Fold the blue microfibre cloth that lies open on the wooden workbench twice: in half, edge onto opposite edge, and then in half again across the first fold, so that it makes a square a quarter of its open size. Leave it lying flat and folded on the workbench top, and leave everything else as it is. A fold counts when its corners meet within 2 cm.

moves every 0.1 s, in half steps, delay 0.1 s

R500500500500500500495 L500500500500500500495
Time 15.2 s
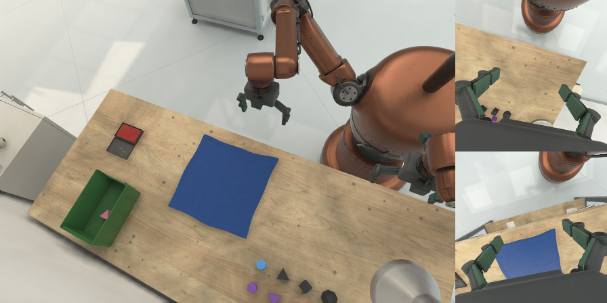C566 R494729376500600500590500457138e521688458 L586715302500600500590500457138e661689284

R494500500500496500500e484512499 L492502506500496500500e496494506
R482502501500488500487e462532498 L475504515502488500486e489484515
R466506500500476500500e446544493 L452508527504476502500e478470531
R450510501500466500484 L432512536506466502487e464464540
R440512499500458500500 L417516543506460502500e448476539
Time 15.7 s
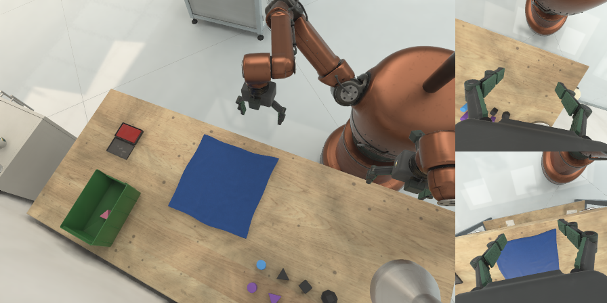C566 R491730376500600500594500465123e516692457 L581716304500600501594501465123e659687286

R436510498500456500483 L409518547508456504483e434488536
R434512500500454500500e469520482 L405520549508454504500e428498534
R432514500500452500485e485504483 L403520551508452504484
R432514500502452502500e499488484 L405520551508452504500
R432514500500452502484e497488480 L405522551508452504484
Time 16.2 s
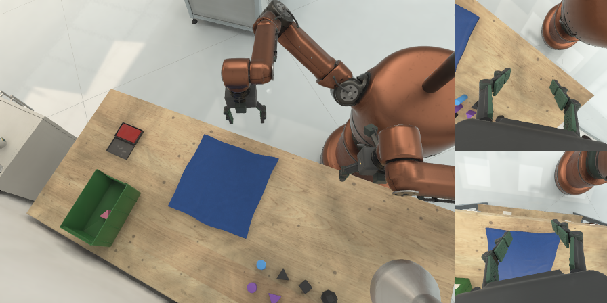C566 R477732376501600500600499498097e508698454 L562720314497600506600503497097e646684294

R432514498500452502500e495492480 L405524551508452504500
R432516498500452502485e489498479 L403526549508452504484
R432516500500452502500e487500477 L405526553506452504500
R434516500500452502483e485502477 L407528551506452506483
R432518500500452502500e485502475 L407530551506452506500
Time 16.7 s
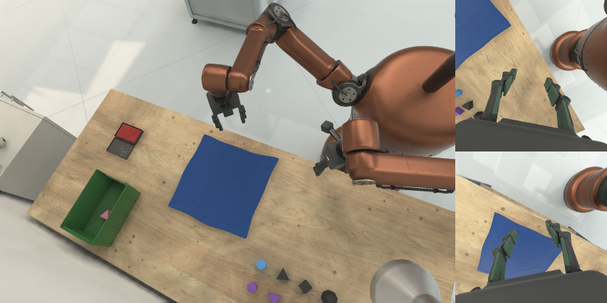C566 R462736376501600500595499532072e506697449 L542725325493599509595504532072e630686304

R434520498500452502484e483506475 L407532549508452506485
R434522498500452502500e483508475 L407534549508452504500
R436524498498452502484e481510475 L409538549508452504484
R434526498500452502500e475520475 L409542549508454504500
R436530498500452502491e475520475 L411546547508454504491
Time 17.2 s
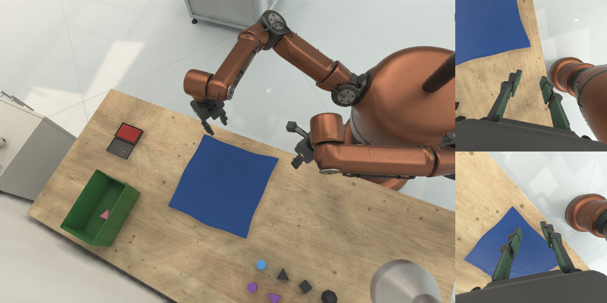C566 R448741376501600500578499563046e502699443 L522733336487598511577503563046e615692316

R440534499500452502500e475524477 L413552547508452506500
R442538499500452502500e481516477 L419560544508452504500
R452540499500456502500e485516481 L430564538506454504500
R460542500500458502500e485518489 L444568531506458504500
R474540499500468502500 L461562522504468504500
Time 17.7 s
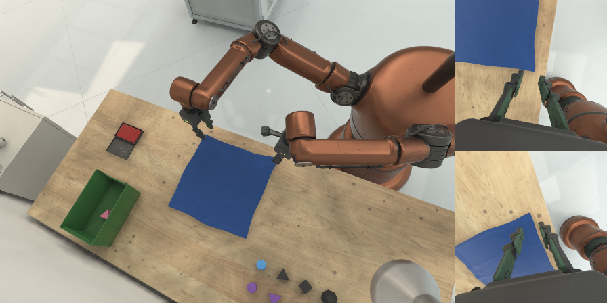C566 R436748376500600500552499586040e497703438 L505745345481598511552501586040e602702328

R486532499498480500500 L479552513502480504500
R496520500498490502500 L492534506502490502500
hold
hold
R502498500500500500500 L502500500
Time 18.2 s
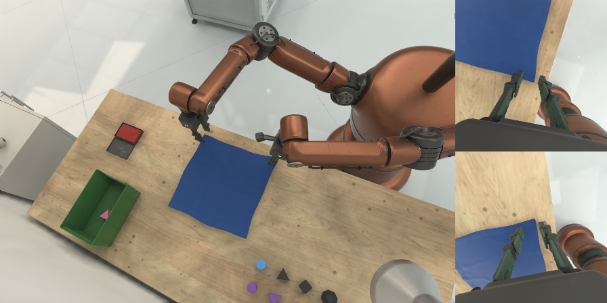C566 R433754376500600499540501591040e495705438 L501754347478597510541500591040e600706329

hold
hold
hold
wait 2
R502496498 L504496500
hold
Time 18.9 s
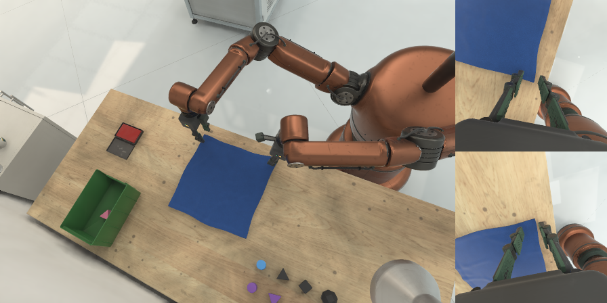C566 R433754376500600500541500591040e495706438 L501754347478597510541500591040e600706329

hold
hold
R502498502
hold
R502500500 L502502500498500500500
R502514500 L502516502496500500500
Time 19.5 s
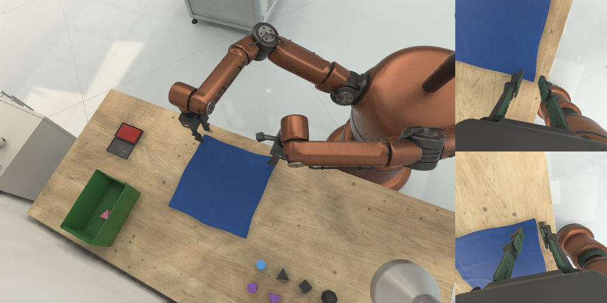C566 R433754376500600500541500591040e495706438 L501753347478597510541500591040e600706328

R502530502 L502532502492500500500
R502544504502502500500 L502544502492500500500
R502544504 L502542502492500500500
R502530502 L502528500494500500500
hold
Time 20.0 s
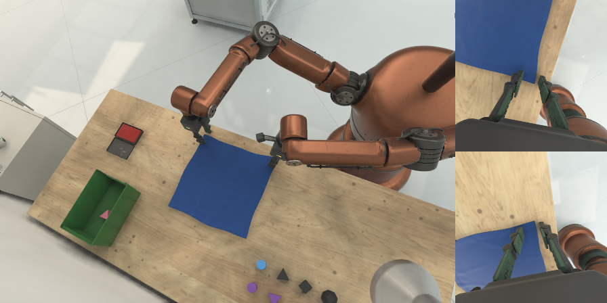C566 R433760376500600500541500591040e496705439 L501760347479598506541503591040e600706328

hold
R502504500
hold
L500502500
R502508500 L500506500
R502512500 L500508500
hold
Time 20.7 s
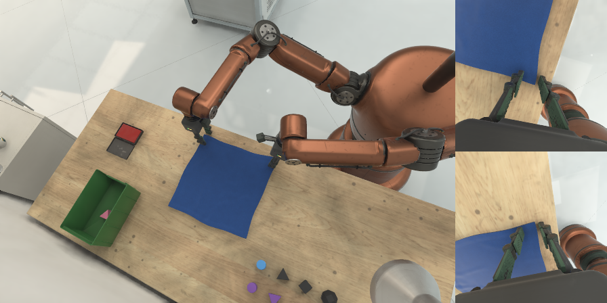C566 R433761376500600500542500591040e496704439 L501761348479598504541505591040e600706328

hold
R502510500502498498490 L500508500500500500491
R500508496 L498508496
R497504490502498498481 L497506490500500500481
R495504486 L493506484
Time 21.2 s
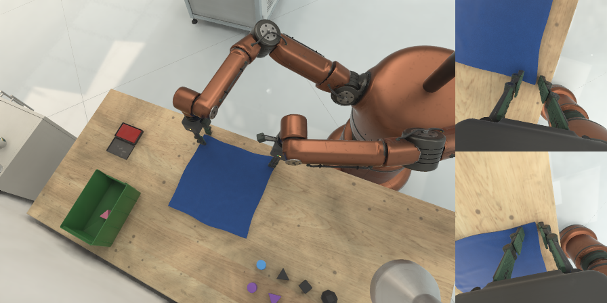C566 R433761376499600500541501591037e496704439 L501761348478598505541505591037e600706328

R495506486502500498490 L493506484500500498490
R495504488502500498490 L495504486500500498490
R495504488 L495504486
R497504490 L495504488
hold
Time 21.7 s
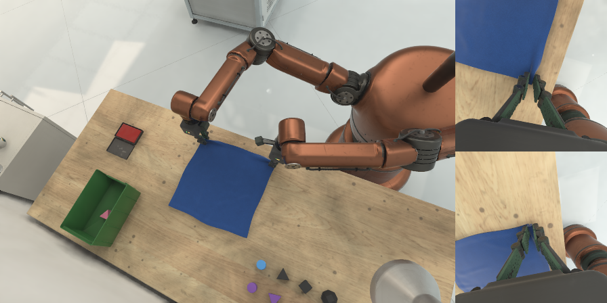C566 R432762373500600500541500591012e492712438 L500762345479598505541505591012e599709328

hold
R500504500500502500494 L500504498500500500494
R500504500500500500494 L500504498500500500494
R500502500500500500495 L502504500500500500495
L502502500
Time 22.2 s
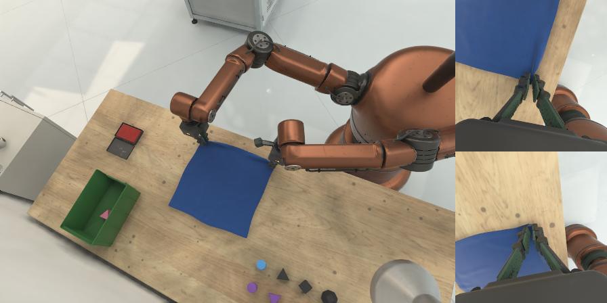C566 R432762372500600500541500591008e491714437 L499762344479598504541505591008e599709329

hold
hold
R502500502 L502500500
R502488502e506490498 L502488502500500502500
R504472506500500502500e512474499 L504472504498500502500
R505448512e528452502 L507448512498500504500
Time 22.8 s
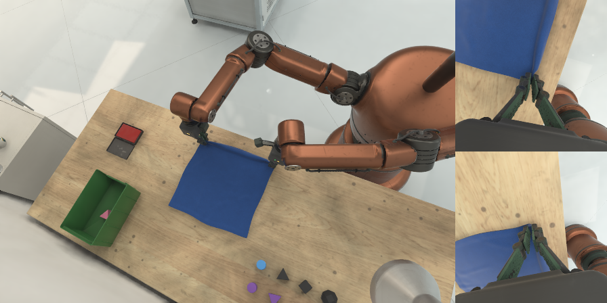C566 R432762372500600500541500591007e491713437 L499761344479598504541505591005e599709328

R513428521498500504500 L513428523496500506500
R518414535498500506500 L520414537496500508500
R523410545498500506500 L525410547496500508500
R527408558498500506500 L529410556496500508500
R529412560498500506500 L529414560498500508500
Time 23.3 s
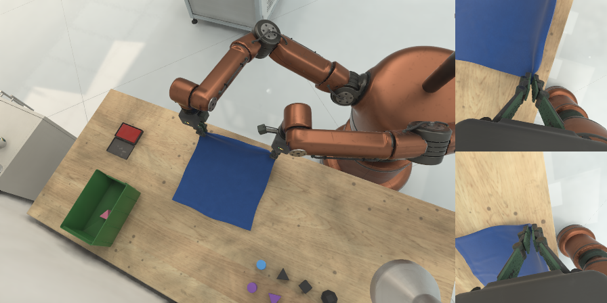C566 R434748377497600499541502591006e498702439 L502748349475597502540509591005e603700331

R527422552498500506500 L527422552498500506500
R520434539e537466518 L520434539498500506500
R513458523e522480507 L513458523498500504490
L505480510500500502500
R502494502500500500500
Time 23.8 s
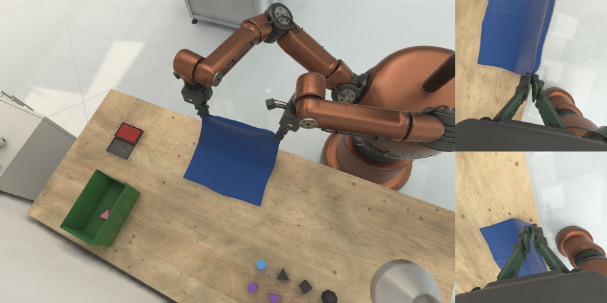C566 R438732387493600497541505591007e507693445 L507732359470595499539513591005e608690335

hold
hold
hold
hold
hold
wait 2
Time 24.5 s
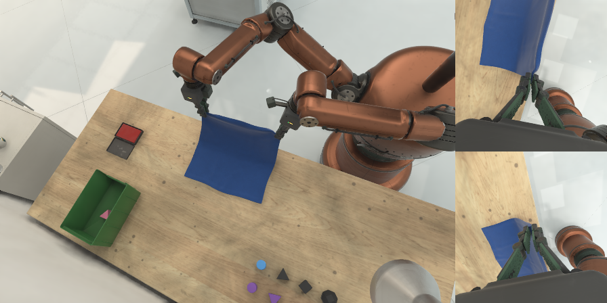C566 R439732387493600497541505591007e507693445 L507732359470595500539513591004e608689335

R502500498
hold
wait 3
R493498484500500502500 L495496484498498502500
R486496463498500504500 L486496463498498504500
R476496437498500506500 L478496437496498506500
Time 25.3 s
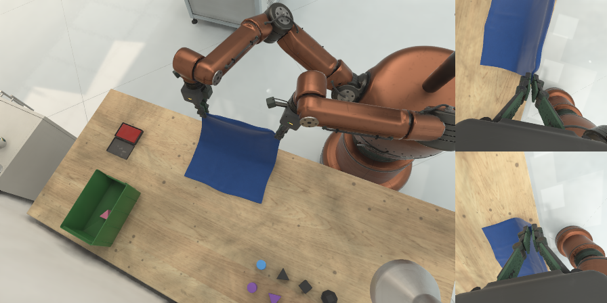C566 R438732386493600497541505591007e507693445 L506731358469595499539513591004e608689335

R469500418498500508500e467514440 L471502418496498508500
R465508406496500508500e476502429 L467510406493498510500
R466518400495500510500e488488421 L465520402493498510500
R466532400495498510500e496486426 L467534402493498510500
R467546402495498512500e498490432 L469548408493498512500
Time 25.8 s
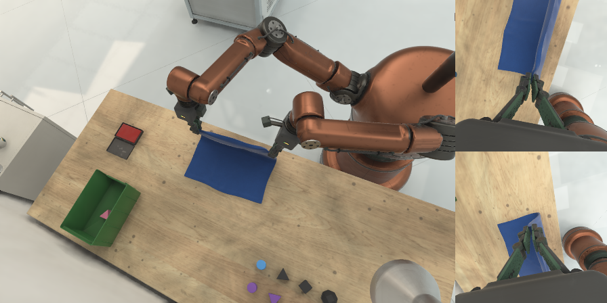C566 R431733369489599496540509591007e501694432 L500733341465593496537518591004e606694330

R469562410493498512500e495498448 L473566416493498512500
R474574420493498512500 L478576429493498512500
R481578439493498510500 L483580443494498508500
R486578455 L488578459496498506500
R490564471 L491564473
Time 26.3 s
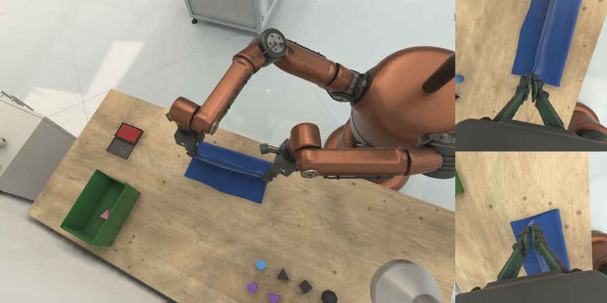C566 R426748352482598494539513591007e500694420 L494748325458591491534524591004e607700320

R495550482 L495548484
R496528492498500502500 L498528492
R500512496
R500502500498500502500
hold
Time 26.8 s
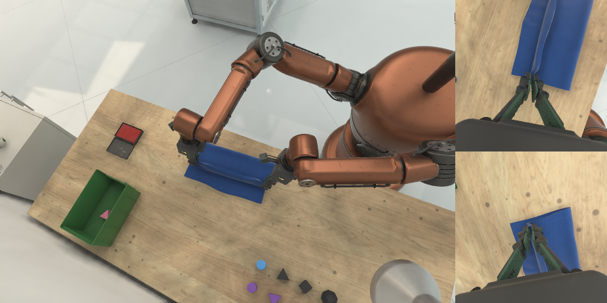C566 R424756349481598492538515591007e498696419 L493756322458590491534525591004e607703316

hold
R498500496 L498502494
R497502490 L497502486
R495504484 L493504482
R495504482500500500509 L493504480500500502514
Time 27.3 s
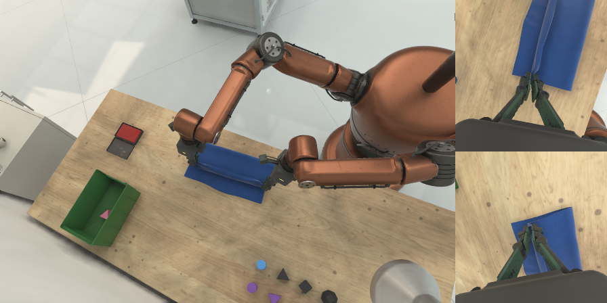C566 R424757348481598492538515591007e498696419 L492757321458590491534525591004e607704316

L495502488500500502512
R498500494
L500498498
R500498498500500500515 L502498498498500500515
R498492492 L499494490
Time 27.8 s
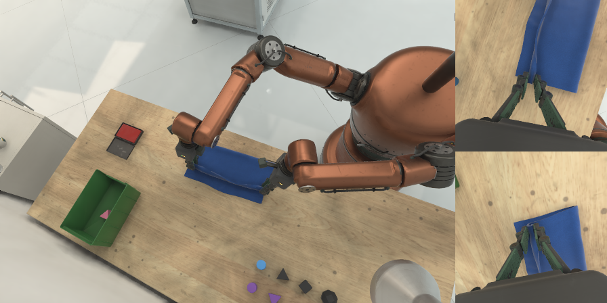C566 R423757346481598492538515591017e498696415 L491757318457590491534525591016e606705316

R495488484500500500527 L495488482500500500529
R491484477 L493482476
R491486475 L493482476
R495488482 L495486484
R499494490
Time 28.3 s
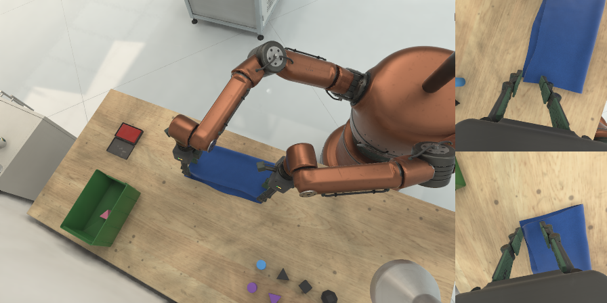C566 R421755342481598492538515591046e499696409 L490755314457590491534525591046e605707317

hold
hold
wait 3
R502496502
hold
hold
